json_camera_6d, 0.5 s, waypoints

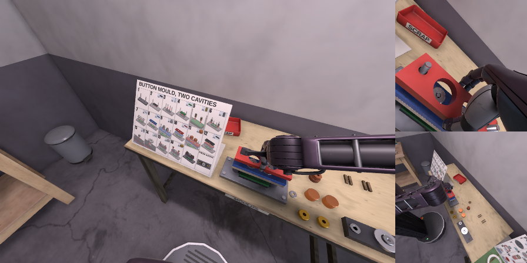R 220 100 489, 4 70 71, 42 -66 63, 53, tips 13 8 105, 19 74 106, 6 73 105, -8 35 47, -18 35 42. Base. Camera 558, 0 -69 -72
{"arm": {"position": [0.220, 0.100, 0.489], "rotation": [-0.905, -0.277, 0.323, 0.424, -0.655, 0.625], "gripper": 0.053, "thumb": [0.013, 0.008, 0.105], "index": [0.019, 0.074, 0.106], "middle": [0.006, 0.073, 0.105], "ring": [-0.008, 0.035, 0.047], "little": [-0.018, 0.035, 0.042]}, "base": [0.000, 0.000, 0.000]}

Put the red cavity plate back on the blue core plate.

{"arm": {"position": [0.220, 0.106, 0.497], "rotation": [-0.905, -0.277, 0.323, 0.424, -0.656, 0.625], "gripper": 0.038, "thumb": [0.013, 0.030, 0.101], "index": [0.019, 0.065, 0.105], "middle": [0.005, 0.060, 0.102], "ring": [-0.008, 0.034, 0.047], "little": [-0.018, 0.035, 0.042]}, "base": [0.000, 0.000, 0.000]}
